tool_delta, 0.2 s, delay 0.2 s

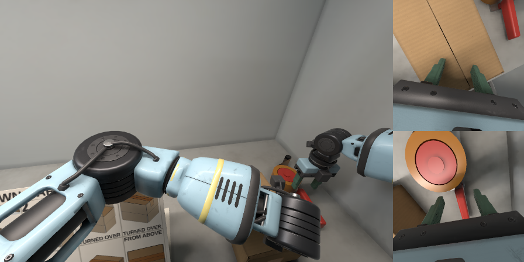R 406 488 355, 0 100 0, 100 0 1, 63. L 194 443 197, 20 90 39, 89 0 -46, 56. Base. Head 0 34. Camera 1363, 0 56 83, 100 0 0

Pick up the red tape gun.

R490502534500500500492 L499500505500500500499 E500500
